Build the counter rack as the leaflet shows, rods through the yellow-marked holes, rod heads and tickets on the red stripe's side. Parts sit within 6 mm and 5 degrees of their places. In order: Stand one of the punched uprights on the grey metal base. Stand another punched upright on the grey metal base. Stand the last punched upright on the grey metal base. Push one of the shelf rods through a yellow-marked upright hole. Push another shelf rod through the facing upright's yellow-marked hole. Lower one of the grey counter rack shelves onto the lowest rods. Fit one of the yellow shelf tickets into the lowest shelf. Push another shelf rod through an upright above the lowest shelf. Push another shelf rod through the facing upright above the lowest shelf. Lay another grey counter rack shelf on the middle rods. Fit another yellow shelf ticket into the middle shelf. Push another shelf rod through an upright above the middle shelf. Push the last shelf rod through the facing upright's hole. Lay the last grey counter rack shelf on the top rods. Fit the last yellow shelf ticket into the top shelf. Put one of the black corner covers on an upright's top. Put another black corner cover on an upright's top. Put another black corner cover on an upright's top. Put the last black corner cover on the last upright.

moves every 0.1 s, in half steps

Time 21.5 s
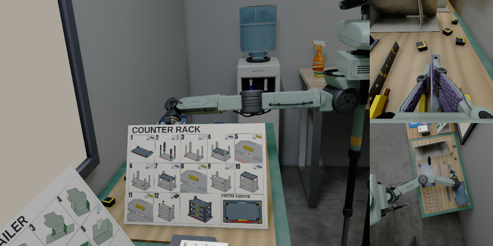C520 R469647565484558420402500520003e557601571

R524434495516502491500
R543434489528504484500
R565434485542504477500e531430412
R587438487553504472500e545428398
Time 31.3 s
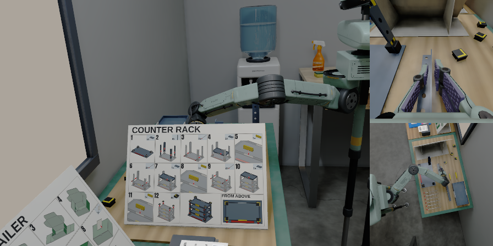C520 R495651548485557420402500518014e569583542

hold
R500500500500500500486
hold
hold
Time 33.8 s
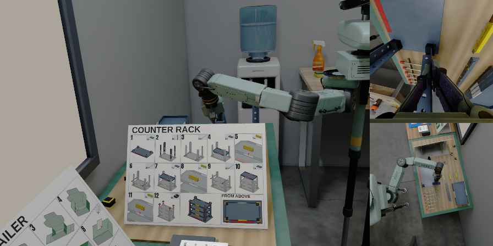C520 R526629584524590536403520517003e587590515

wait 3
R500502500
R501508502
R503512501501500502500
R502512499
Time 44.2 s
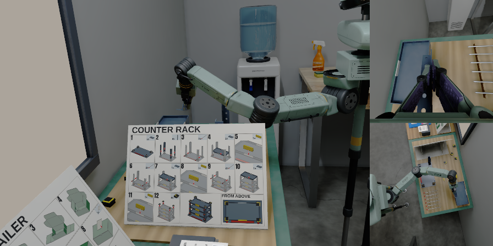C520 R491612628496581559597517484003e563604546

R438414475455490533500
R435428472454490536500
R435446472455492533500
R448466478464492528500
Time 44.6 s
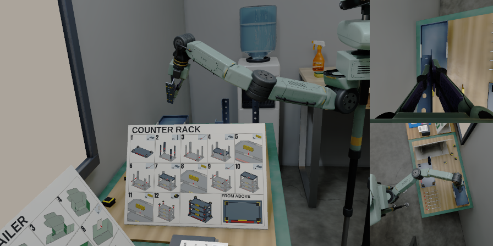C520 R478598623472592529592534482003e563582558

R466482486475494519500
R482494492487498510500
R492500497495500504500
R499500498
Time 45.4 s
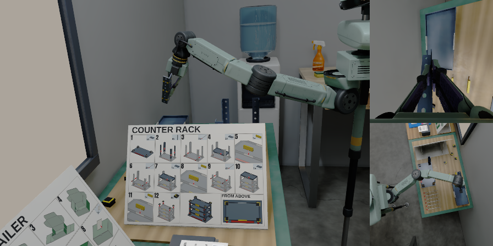C520 R475597621466592521590538480003e564578561

B487512500
B482517500
B477522500
B472527500
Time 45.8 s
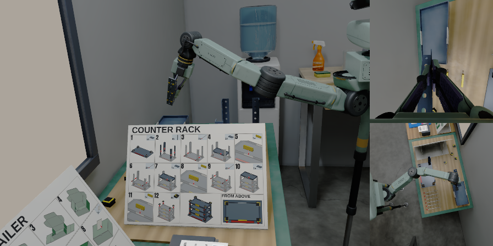C520 R482597611466592521590538480003e570578553

B468530500
B464534499
B461536499
B459538500
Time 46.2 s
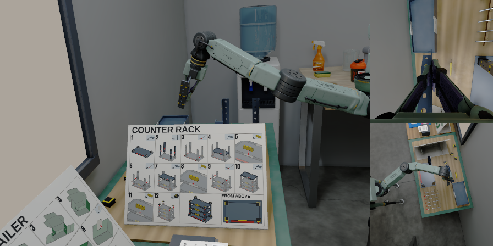C520 R496596593466592521590538480003e582578536

B457540500
B456542499
B454543499
B454543500
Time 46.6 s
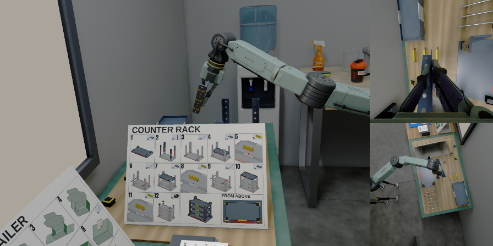C520 R512596572466592521590538480003e598578514

B456541500
B457541500
B459538500
B460537499
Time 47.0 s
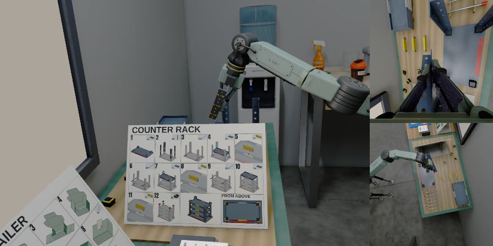C520 R527596551466592521590538480003e613578493

B464533499
B468531500
B472527500
B477522500
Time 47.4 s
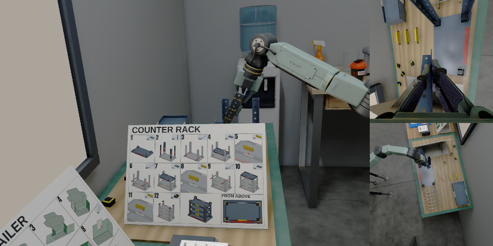C520 R537596537466592521590538480003e625578477

B481517500
B486512500
B492508500
hold
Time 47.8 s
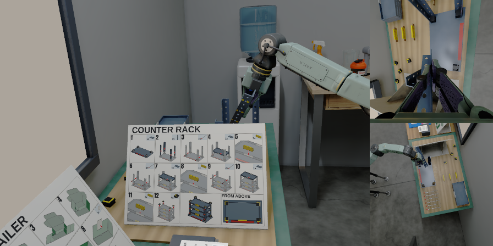C520 R542596530466592521590538480003e630578471

hold
hold
hold
hold
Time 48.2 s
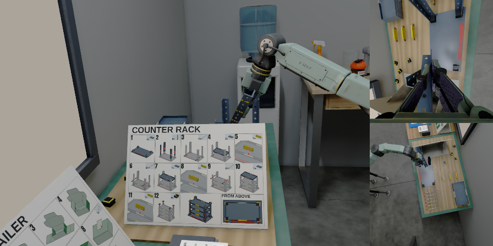C520 R542596531466592521590538480003e630578471

hold
hold
R519538482481494497500
R535580464461486494500
R542602455452482493500
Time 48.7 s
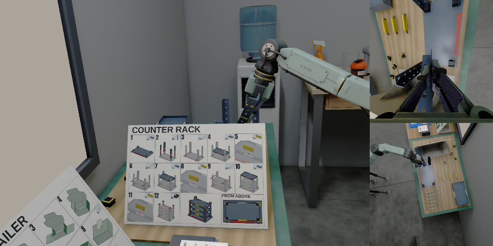C520 R546605527467594506592534480003e630579468

R546602454449482492500
R541592458454484493500
R534578462460484492500
R523552476474490495500
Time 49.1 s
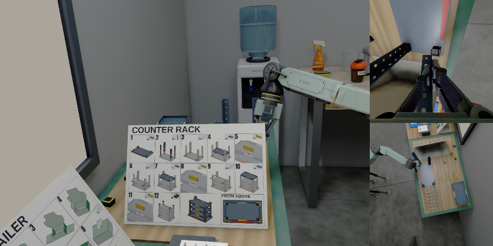C520 R555625518473592471596522482003e630581468

R513528488486494497500
R505510496
hold
hold
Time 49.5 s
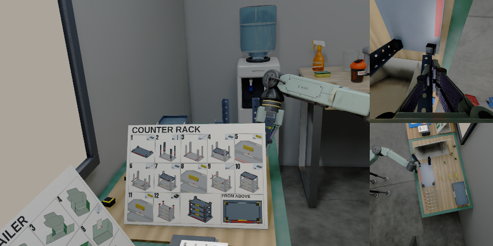C520 R556629516475590464597520483003e629582469

hold
hold
R502502499497500499500
R503510501
R501514502499500498500
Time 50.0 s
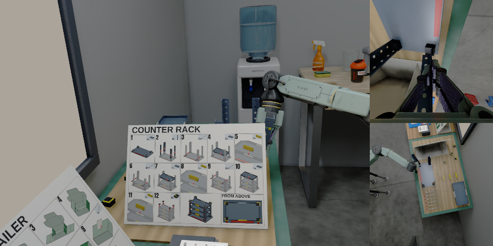C520 R557630516476590463597519483003e629582469

R501512502
R500508500
R502506499
R503506497
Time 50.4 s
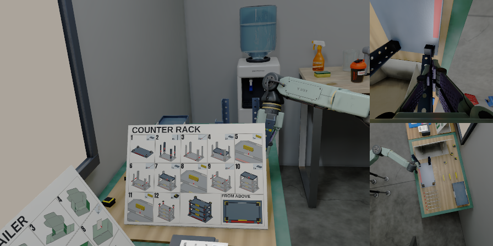C520 R557631516476590463597519483003e629583469

R502504495
R502504495
R502502495
R503498497
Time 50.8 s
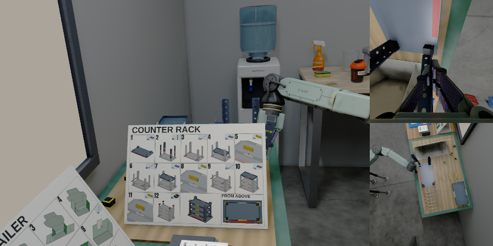C520 R557632515476590464597519483003e629583468

R502500495
R501502497494500496500
R497504503485500489500
R494506511479498485500
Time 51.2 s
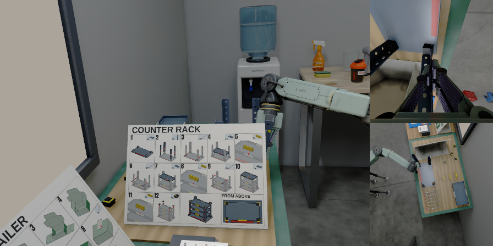C520 R557632516479589459597514482003e628583471

R493508514476498484500
R493508514479500485500
R493510514479502485500
R496508510485502489500
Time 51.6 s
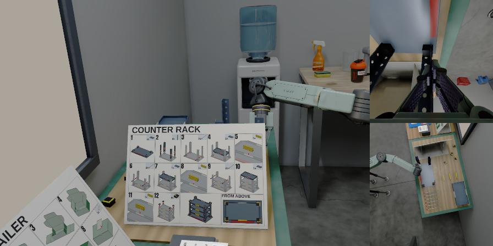C520 R554634519489583445598501481003e626585487

R499504507491500495500
hold
hold
hold
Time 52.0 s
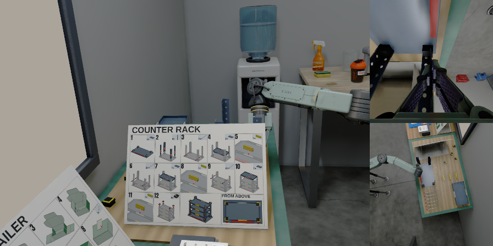C520 R554634519489582443598500481003e626586491

R501504502
R501510502
R501514502e500496504
R501512502e501490504
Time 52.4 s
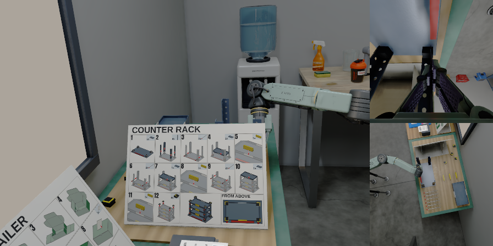C520 R554636519490581443598500482003e626586491

R501510502e501496502
R501512502
R501512502
R501510502
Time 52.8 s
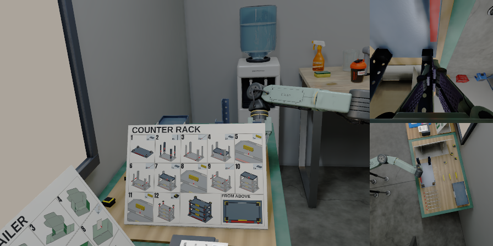C520 R554639520489581443598500482003e626586492

R501508502
hold
hold
R500500500500500500500
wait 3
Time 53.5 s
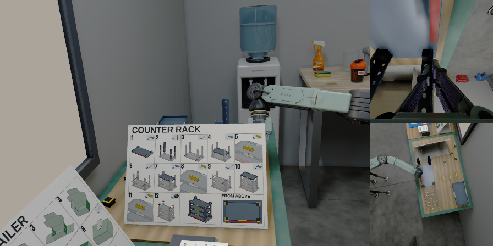C520 R554639520489581443598500482003e626586492

R500502500500500500514
R500502500500500500510
hold
hold
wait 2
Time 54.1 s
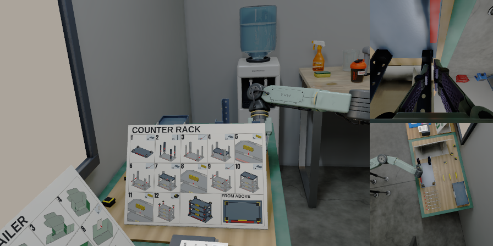C520 R554639520489581443598500481014e625586492

hold
hold
R500498500
R502484510501500497500
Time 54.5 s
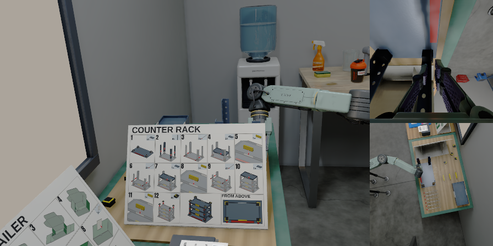C520 R554638520490581443598500482016e625586492

R508468525502500499500
R520462539505492507500
R531464546510484515508
R549474553517472527500
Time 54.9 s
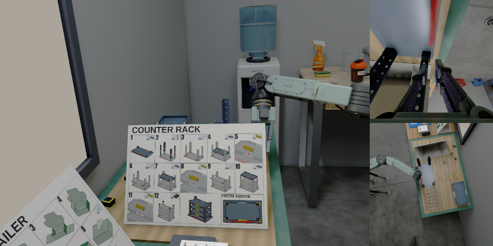C520 R559631529487584447599508490021e627583494

R568486561526458539500
R577494568531452546500
R576498571532450548500
R566502579536450548500
